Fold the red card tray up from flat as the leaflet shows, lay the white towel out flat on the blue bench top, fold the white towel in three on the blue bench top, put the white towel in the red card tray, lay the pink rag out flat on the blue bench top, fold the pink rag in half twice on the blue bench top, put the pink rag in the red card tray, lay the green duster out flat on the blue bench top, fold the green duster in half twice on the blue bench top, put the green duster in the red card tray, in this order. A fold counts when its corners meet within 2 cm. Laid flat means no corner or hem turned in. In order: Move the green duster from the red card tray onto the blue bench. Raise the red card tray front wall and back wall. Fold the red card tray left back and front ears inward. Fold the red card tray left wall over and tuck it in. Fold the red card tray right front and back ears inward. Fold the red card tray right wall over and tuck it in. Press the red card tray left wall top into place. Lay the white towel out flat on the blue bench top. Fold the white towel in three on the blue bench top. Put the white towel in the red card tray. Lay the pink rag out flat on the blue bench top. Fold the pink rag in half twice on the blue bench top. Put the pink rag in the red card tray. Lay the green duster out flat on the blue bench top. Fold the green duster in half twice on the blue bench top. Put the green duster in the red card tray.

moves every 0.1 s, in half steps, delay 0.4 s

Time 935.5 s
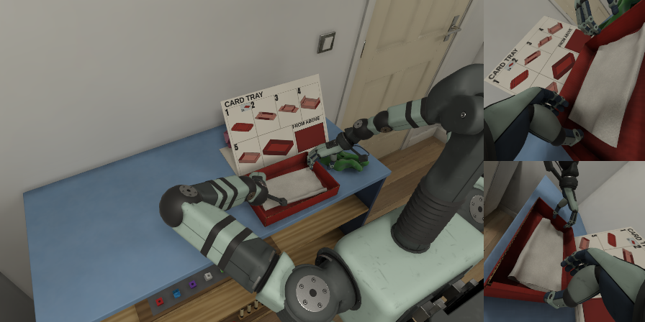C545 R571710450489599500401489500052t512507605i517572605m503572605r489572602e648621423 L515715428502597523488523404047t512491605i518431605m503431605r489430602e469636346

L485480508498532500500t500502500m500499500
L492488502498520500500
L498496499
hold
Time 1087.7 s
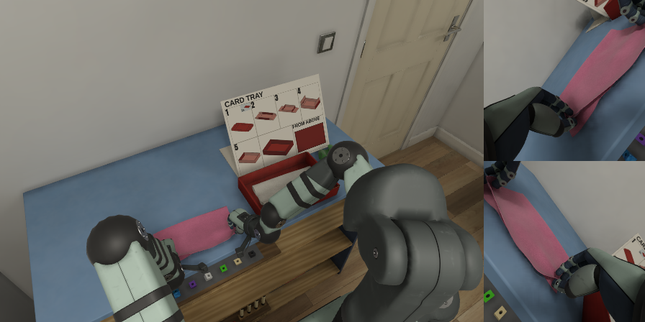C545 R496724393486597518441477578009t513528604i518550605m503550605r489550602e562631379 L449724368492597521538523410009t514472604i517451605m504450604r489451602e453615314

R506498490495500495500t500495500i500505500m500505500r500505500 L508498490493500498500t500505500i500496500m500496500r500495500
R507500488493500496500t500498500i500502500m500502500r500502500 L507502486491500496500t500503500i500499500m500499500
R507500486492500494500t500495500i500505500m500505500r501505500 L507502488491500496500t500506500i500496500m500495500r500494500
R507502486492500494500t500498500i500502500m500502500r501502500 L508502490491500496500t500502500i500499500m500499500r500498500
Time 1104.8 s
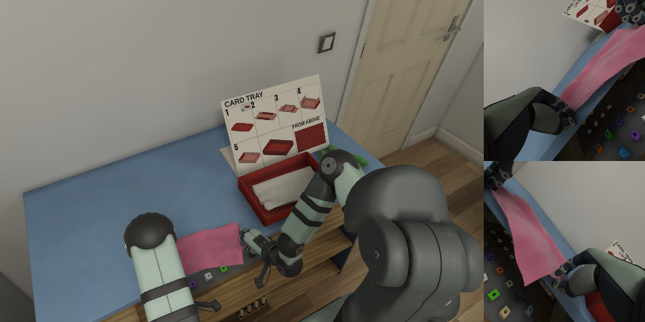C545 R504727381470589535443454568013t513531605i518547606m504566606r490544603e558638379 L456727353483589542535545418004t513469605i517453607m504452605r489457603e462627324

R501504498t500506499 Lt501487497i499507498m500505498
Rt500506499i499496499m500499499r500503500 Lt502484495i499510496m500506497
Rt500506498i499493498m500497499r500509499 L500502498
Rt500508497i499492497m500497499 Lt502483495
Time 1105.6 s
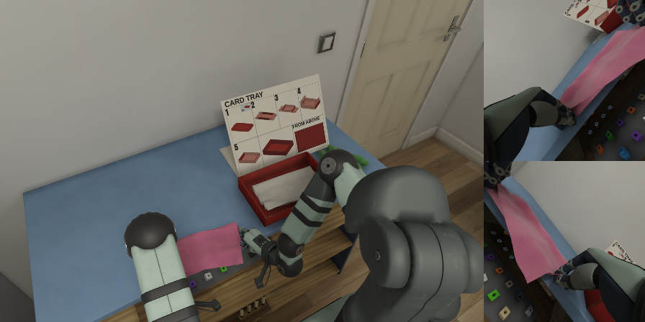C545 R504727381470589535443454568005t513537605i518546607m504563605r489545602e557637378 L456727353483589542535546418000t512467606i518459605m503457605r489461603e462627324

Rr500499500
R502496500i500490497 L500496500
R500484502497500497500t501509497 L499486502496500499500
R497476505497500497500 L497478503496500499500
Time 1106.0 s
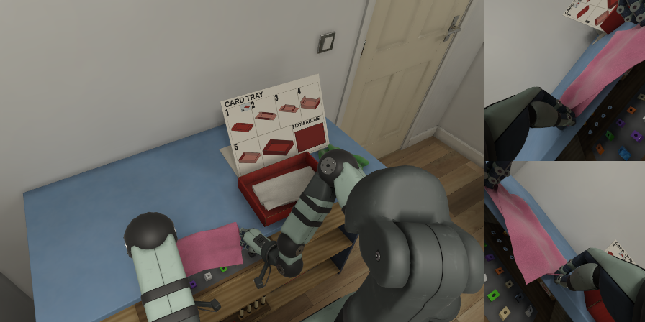C545 R504727381470589535443454568003t513538605i518546606m504562605r489548602e557637378 L456727353483589542535546418000t511467606i518460605m503457605r489461603e462627324

R497472503497500497500t501509497m500499500 L496472501496500499500m500503499
R498478500r500499500 L500480500
Rt502509497i498493497
Rt503509497 L502498500t503488496
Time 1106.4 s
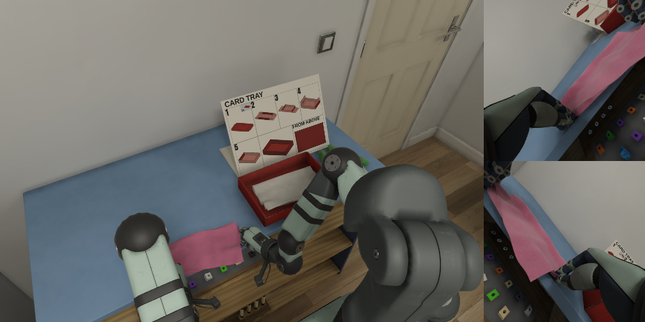C545 R503725382472590533442456569001t512538604i519543606m504561605r489547602e562636380 L455724354483590540535544417000t511463605i517463604m503457605r489461603e457623321

R502500500
Rm500499500 Lm501502499
Lt502501499i500496501m501500500r500497500
hold
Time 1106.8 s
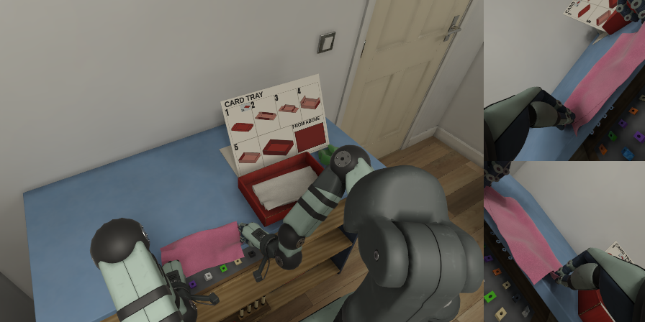C545 R503722382472590533442457569000t510539604i518541605m504560605r489546602e565636381 L455722354483591539535542417000t510462605i517462604m503458605r489461603e452620316

hold
Lt502497499i500498501
R499498496 Lt502494498i500499500m500502499
Lt502493498i501500500
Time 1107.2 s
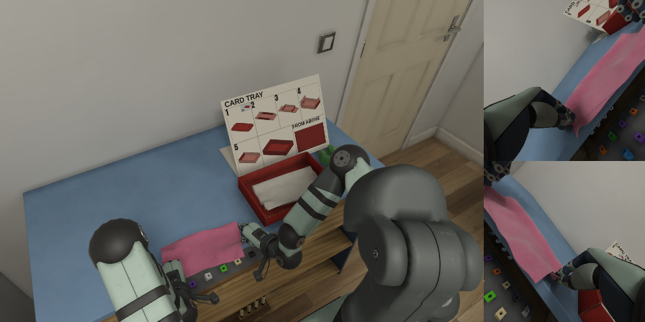C545 R503722382472590533442457569000t510539604i518541605m504559605r489546602e565636380 L455722354483591539535542417000t511463605i517462604m504458605r489460602e452620316

Li500501499
Lt502493498i500502499
Lt502494498
hold
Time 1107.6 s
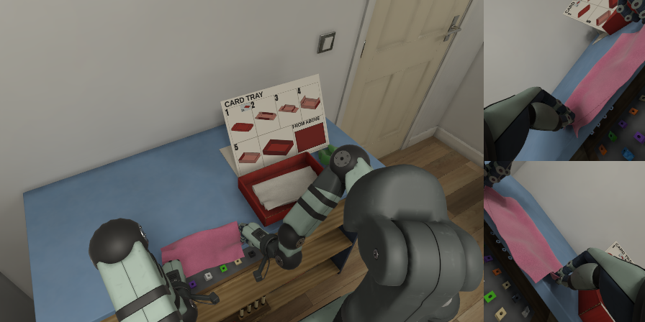C545 R503722382472590533442457569000t510539604i518541605m504559605r489546602e565636381 L455722354483591539535542417000t511462604i517461604m504458605r489458603e452620316

Lt502496498
hold
Lt502495498
Lt502493498
Lt502495498r500499500
L501502496t501501500i500497501m500498500r500496500
L502504493502500500500t501505501i500495501m500497500
Lt501510501i500489501m500493500r500493500
L503502495502500501500t501506501i500495501m500497500r500498500
L502502493t501507500i500494500m500495500r500495500
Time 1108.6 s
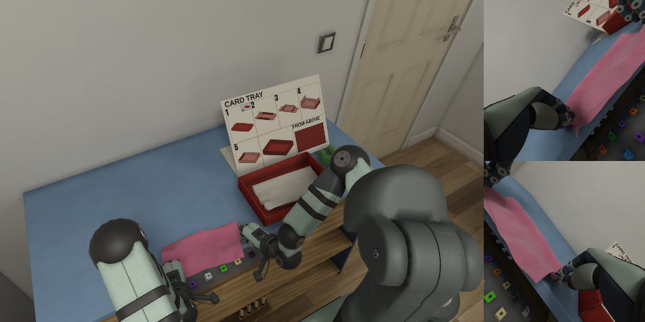C545 R503722382472590533442457569000t510539604i518541605m504559605r489546602e565636381 L455722354484591539535542417000t512461603i518460604m504458605r489457602e452621317

L502502493t500502500i500498500m500498500r500498500
L500504494502500501500t500505500i500495500m500495500r500495500
L500504492t500502500i500497500m500498500r500498500
L502504493t500505500i500495500m500495500r500495500
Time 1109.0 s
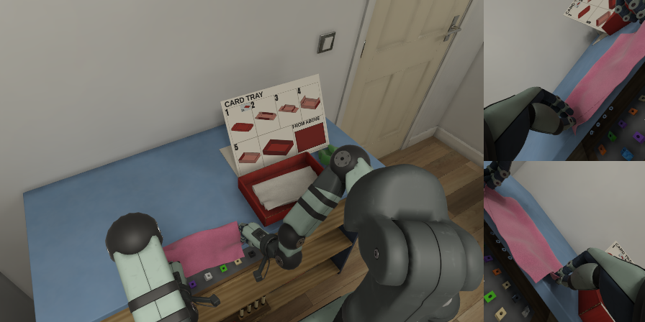C545 R503722382472590533442457569000t510539604i518541605m504559605r489546602e565636381 L456723353483590540535544417003t512469604i518453605m504453605r489452602e458622320

L505502495t500503500i500498500m500498500r500498500
L503502495502500500500t500506500i500495500m500495500r500495500
Lt500508500i500493500m500493500r500493500
L501500496t500510500i500490500m500490500r500490500
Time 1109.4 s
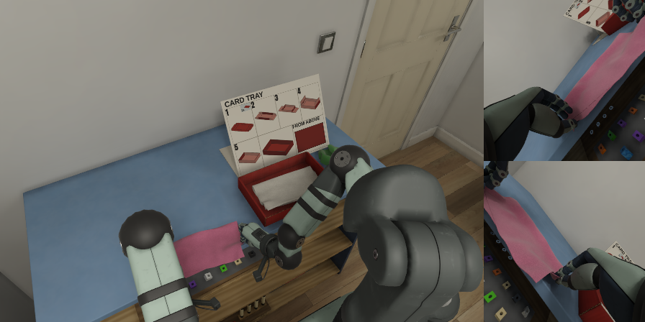C545 R503722382472590533442457569000t510539604i518541605m504559605r489546602e565636381 L456724352483590541535545418011t512472604i518448605m504449605r489448602e462623323

L501498496500500502500t500509500i500491500m500491500r500491500
hold
L500500498
hold
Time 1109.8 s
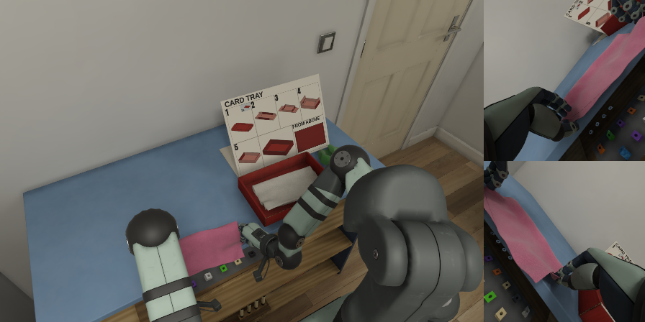C545 R503722382472590533442457569000t510539604i518541605m504559605r489546602e565636381 L456724352483589542535545418027t512480604i518441605m504441605r489440602e464624324

hold
hold
hold
hold
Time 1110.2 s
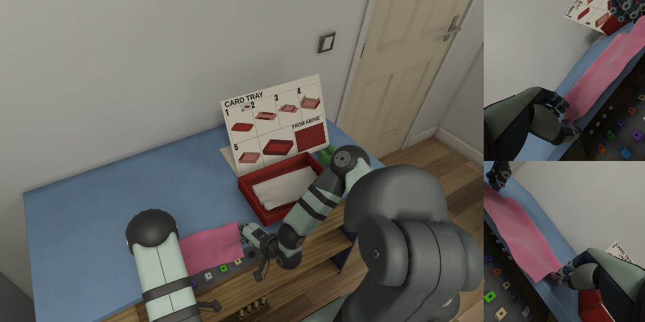C545 R503722382472590533442457569000t509539604i518541605m504559605r489546602e565636381 L456724352482589542535545418038t512486604i518435605m504435605r489435602e463624324

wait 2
Le514506507
Le519512512
Le524518515
Le528524520
Le535534524
Le540544529
Le548556535
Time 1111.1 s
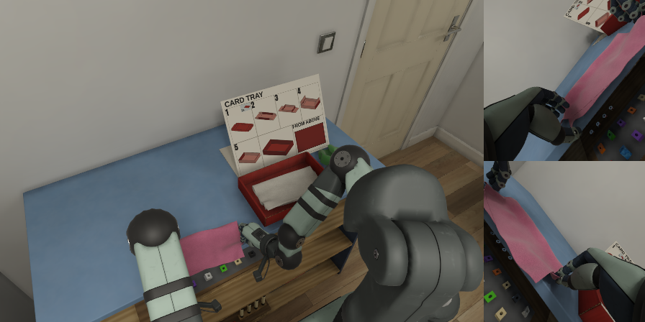C545 R503722382472590533442457569000t509539604i518541605m504559605r489546602e565636381 L456724352482589542535545418038t512486604i518435605m504435605r489435602e464624324

Le555568540
Le563580546
Le567586547
L500498498e565584546
R496484501498500499500 L489488499497504497500t501502500i500499500m500498500r500499500e532580535
R489466507e529496507 L474460511498508492500t501501500m500499500e455510485
R484454510497500497500 L463442516500514490500t500502500i500498500m500498500r500498500e414446443
R482454511495500495500 L467450508497514488500t500501500i500499500r500499500
R482452511 L474460502495512487500t500503500i500497500m500497500r500497500
R484454510497500497500 L476462504493512487500t500501500i500499500m500499500r500499500
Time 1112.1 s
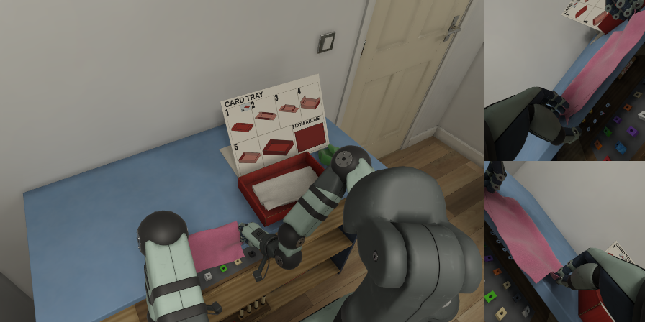C545 R502720383473591532442458570000t509539604i518541605m504559605r489546602e568636382 L456725351484591539535542416039t512487604i518435605m504434605r489434602e462629325

R484456512495500495500 L475462508493512487500t500503500i500497500m500497500r500497500
R483456515 L474462513493510489500t500501500i500499500m500500501r500499500
R482452517497500495500 L476466512494510485500t500503500i500498500m500498500r500497500
R484448518496500493500e506470492 L477468516497508478500t500501500i500499500m499500500r500499500
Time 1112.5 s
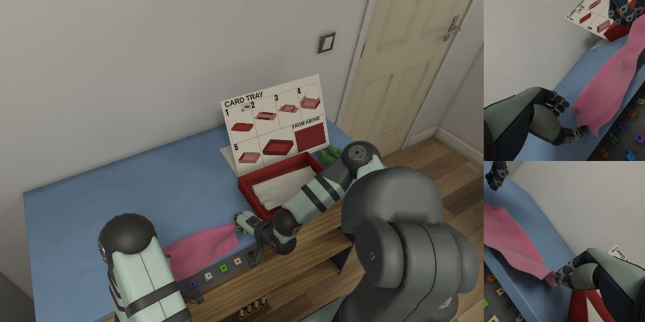C545 R499710385475592529440462571000t509539604i518541605m504559605r489546602e571631381 L449715353496593538530537412043t513489604i518433605m504432605r489432602e456614315

R484446517498500492500 L478472518498508476500t500502500i500498500m500498500r500498500
R482446519498500492500 L479474522498508476500t500501500i500499500m500499500r501500500
R480444519498500492500 L480474526498508474500i500498500m500498500r500499500
R478440520498500492500 L480472528498506474500i499500500m500499500
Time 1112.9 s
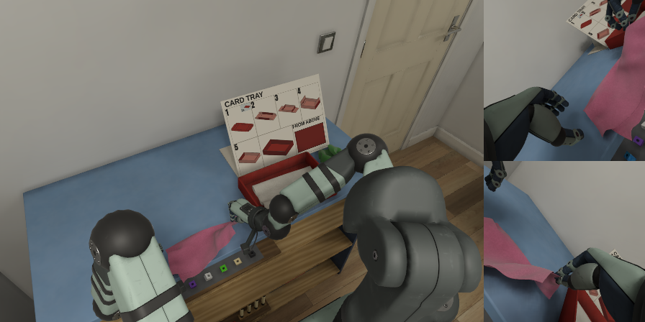C545 R495700389479594526439467572000t509539604i518541605m504559605r489546602e572624379 L444707356510594533526529408047t512491604i518431605m504431605r489430602e456606310

R480440519498500492500 L480472528498506474500t500501500i500499500m500499500r500499500
R482444517498498492500e495482489 L480472528498508476500
R484446517498498492500 L483474529500508475500t500502500i500499500m500499500r500499500
R484448517498500492500 L488476528498506476500t500501500
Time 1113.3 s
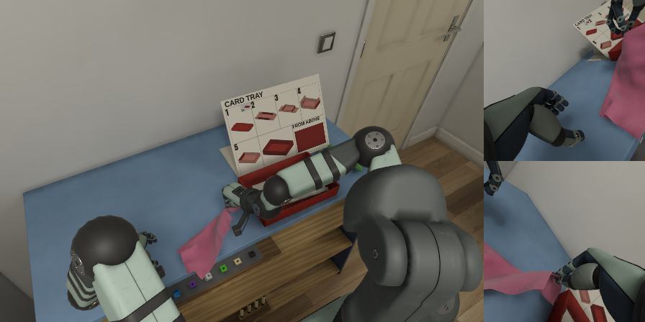C545 R490689394485596524437472572000t509539604i518541605m504559605r489546602e572616375 L440701362530591530526522406050t512492604i518429605m503429605r489429602e452606306

R485448514499500494500 L492480527498504476500
R490448511499500496500 L499484527500502477500
R497446511501498496500 L505490528502500477500
R497446511 L509492529502500477500
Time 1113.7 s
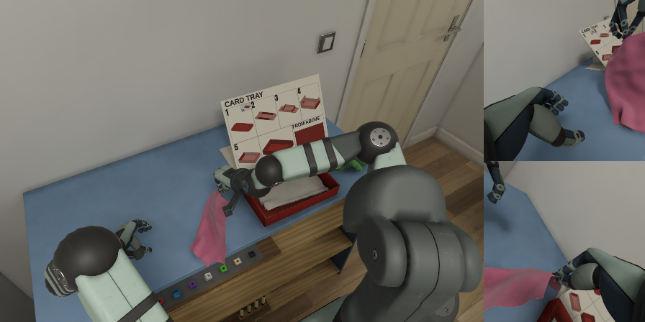C545 R486677398490597522435477572000t509539604i518541605m504559605r489546602e570611372 L436695368548584526524516404052t512493604i518429605m503428605r489428602e445610304

R497446511501500498500 L509494529500500477500
R494446510501500496500 L509494527500500477500
R494444510 L507492527502500477500
R498446509500498498500e491490490 L506492525502500477500
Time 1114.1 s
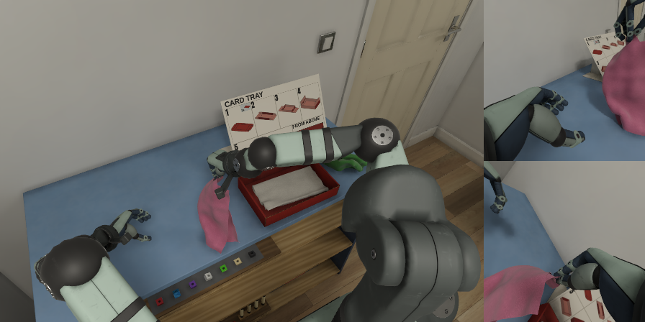C545 R484665401494597522433480572000t509539604i518541605m504559605r489546602e569606369 L436692375563573525525511404052t512493604i517428605m503428605r489428602e440617303

R500448508501498498500 L509494527500500477500
R498448509501498498500 L509494527500500477500
R500462506 L506494517502500483500
R500484502 L503496505
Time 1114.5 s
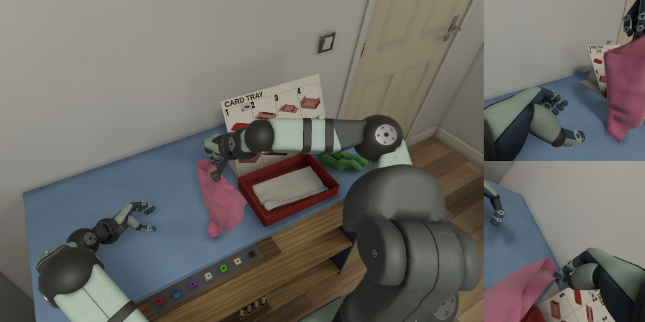C545 R482653404496597522433481571000t509540604i518541605m504559605r489546602e567602365 L437691381575561525526507404052t512493604i517428605m503428605r489428602e435625303

hold
hold
hold
hold
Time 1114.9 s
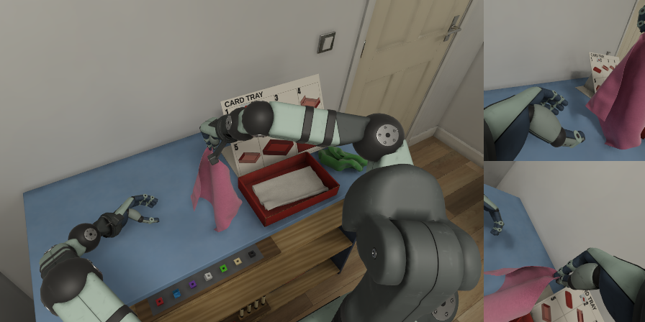C545 R481645405497597522431482571000t509540604i518541605m504559605r489546602e565600362 L438690386583550525527504404052t512493604i517428605m503428605r489428602e433633304

R504500499
R506500500 L506498499
hold
hold
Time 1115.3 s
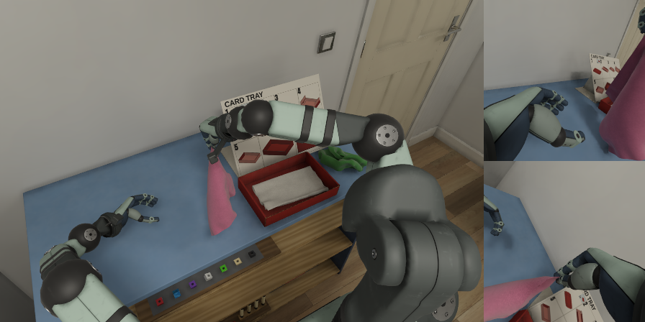C545 R481645405497597522431482571000t509540604i518541605m504559605r489546602e565600362 L439689386583550525527504404052t512493604i517428605m503428605r489428602e433632304

R504500499500500498500
hold
hold
hold
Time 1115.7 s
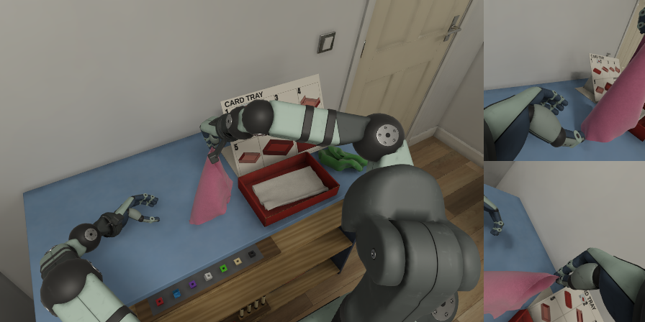C545 R482645406497597522432482571000t509540604i518541605m504559605r489546602e566600363 L439690386583550525527504404052t512493604i517428605m503428605r489428602e433632304

hold
hold
hold
hold
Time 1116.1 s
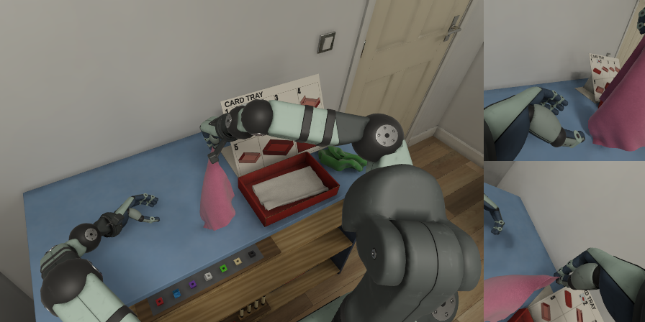C545 R482645406498598522431483571000t509540604i518541605m504559605r489546602e565600362 L439690386583550525527504404052t512493604i517428605m503428605r489428602e433632304

hold
hold
hold
hold
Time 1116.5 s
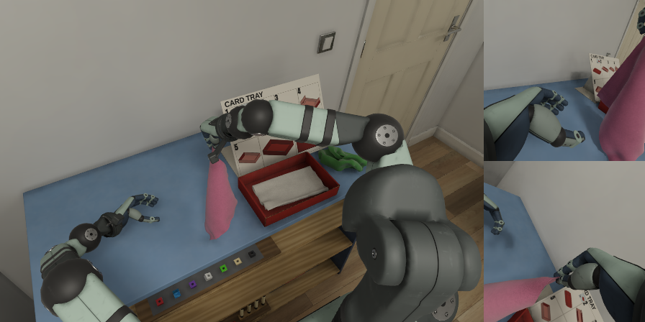C545 R482645406498597522431483571000t509540604i518541605m504559605r489546602e565600362 L439689386583550525527504404052t512493604i517428605m503428605r489428602e433632304

hold
hold
hold
hold
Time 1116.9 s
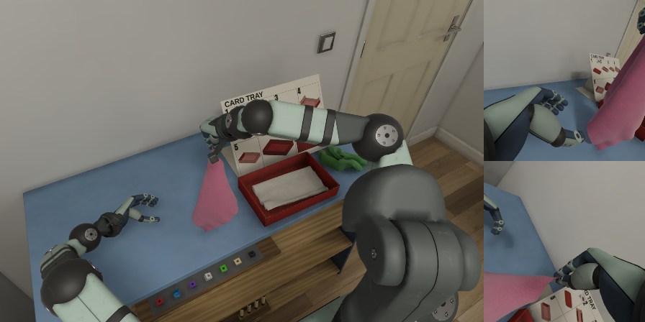C545 R482645406498597522431483571000t509540604i518541605m504559605r489546602e565600362 L439689386583550525527504404052t512493604i517428605m503428605r489428602e433632304

hold
hold
hold
hold
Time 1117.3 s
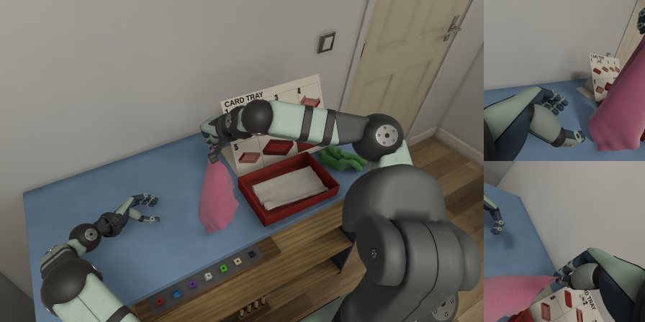C545 R482645406498597522431483571000t509540604i518541605m504559605r489546602e565600362 L439689386583550525527504404052t512493604i517428605m503428605r489428602e433632304

hold
hold
hold
hold
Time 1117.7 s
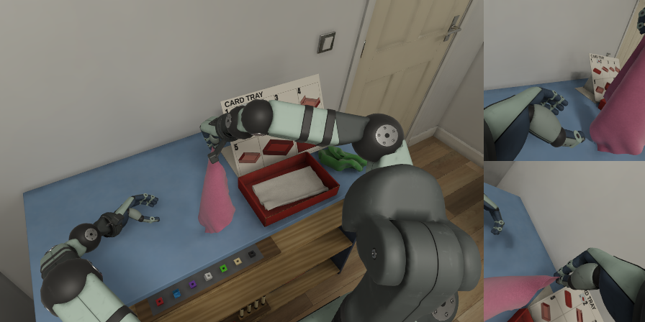C545 R482645406498597522431483571000t509540604i518541605m504559605r489546602e565600362 L439689386583550525527504404052t512493604i517428605m503428605r489428602e433632304

hold
hold
hold
hold
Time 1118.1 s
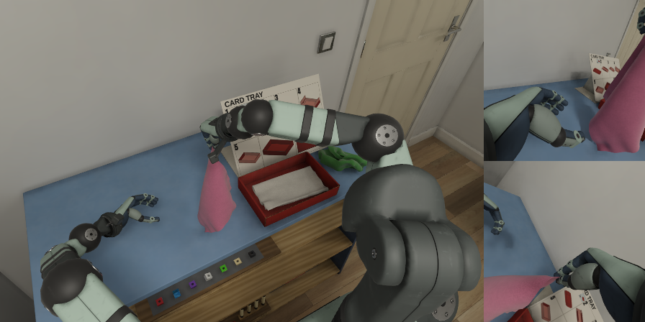C545 R482645406498597522431483571000t509540604i518541605m504559605r489546602e565600362 L439689386583550525527504404052t512493604i517428605m503428605r489428602e433632304

hold
hold
hold
hold
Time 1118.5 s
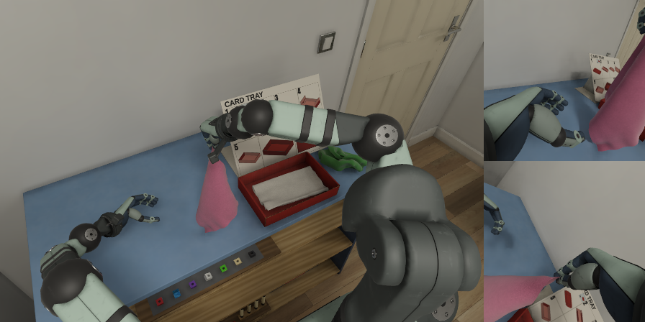C545 R482645406498597522431483571000t509540604i518541605m504559605r489546602e565600362 L439689386583550525527504404052t512493604i517428605m503428605r489428602e433632304

hold
hold
hold
hold
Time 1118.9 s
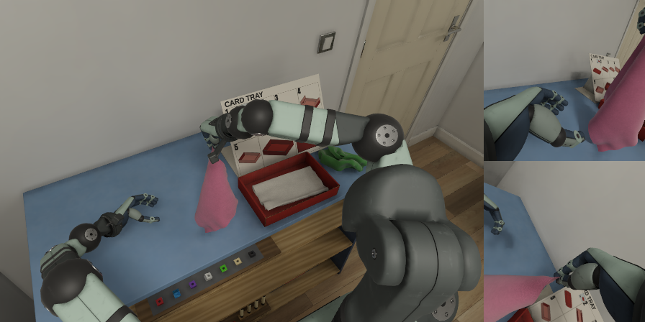C545 R482645406498597522431483571000t509540604i518541605m504559605r489546602e565600362 L439689386583550525527504404052t512493604i517428605m503428605r489428602e433632304

hold
hold
hold
hold
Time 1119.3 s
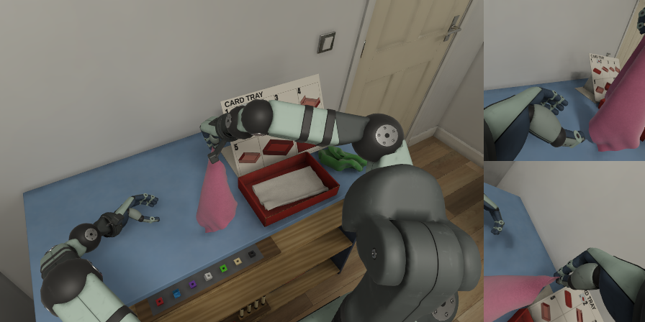C545 R482645406498597522431483571000t509540604i518541605m504559605r489546602e565600362 L439689386583550525527504404052t512493604i517428605m503428605r489428602e433632304

hold
hold
R504494501495514505500
R507492502490526511500
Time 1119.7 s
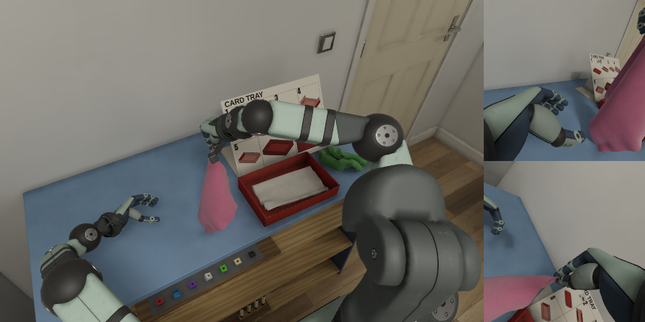C545 R482645406498597522431483571000t509540604i518541605m504559605r489546602e565600362 L439689386583550525527504404052t512493604i517428605m503428605r489428602e433632304

R506492500489530513500
R508494500489530513500
R509492502488530511500e482494486
R509492502488530511500e481488480
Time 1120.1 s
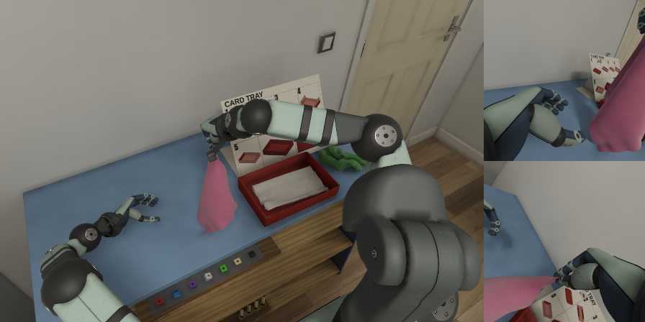C545 R482644406496598519439483577000t509540604i518541605m504559605r489546602e564600362 L439689386583550525527504404052t512493604i517428605m503428605r489428602e433632304

R508492500489530513500
R508494500489530513500e481494480
R508494500488530511500
R508494500488530511500e479492481
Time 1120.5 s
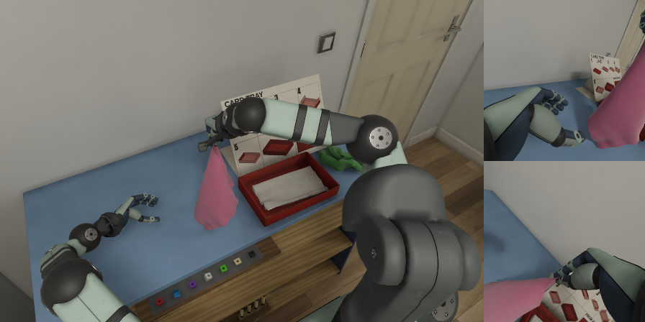C545 R483643407491599512460486591000t509539604i518541605m504559605r489546602e561598359 L439689386583550525527504404052t512493604i517428605m503428605r489428602e433632304

R508494500488530511500
R510492500489530513500e479496481
R510496500489530513500
R508496500488530511500e477498483
